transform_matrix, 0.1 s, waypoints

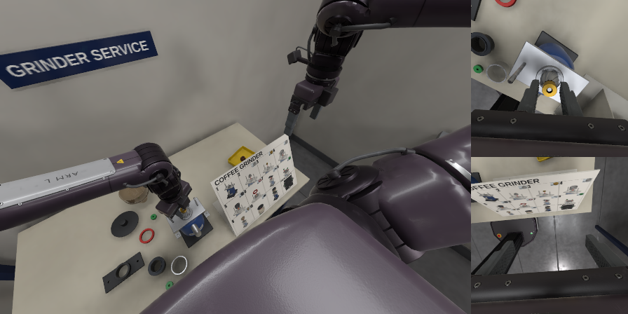R 283 -427 463, 0 0 -100, 0 -100 0, 110. L 406 -32 182, 0 1 -100, 47 -88 -1, 32. Base. Camera 115 -50 750, 50 -39 -77, -62 -79 0
right matrix: 1.000 0.000 -0.002 0.283 0.000 -1.000 0.002 -0.427 -0.002 -0.002 -1.000 0.463; gripper: 0.110
left matrix: 0.883 0.469 -0.001 0.406 0.469 -0.883 0.005 -0.032 0.001 -0.005 -1.000 0.182; gripper: 0.032
base: 0.000 0.000 0.000

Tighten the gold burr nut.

right matrix: 1.000 0.000 -0.001 0.283 0.000 -1.000 0.001 -0.426 -0.001 -0.001 -1.000 0.464
left matrix: 0.119 0.993 -0.005 0.405 0.993 -0.119 0.005 -0.033 0.004 -0.006 -1.000 0.183
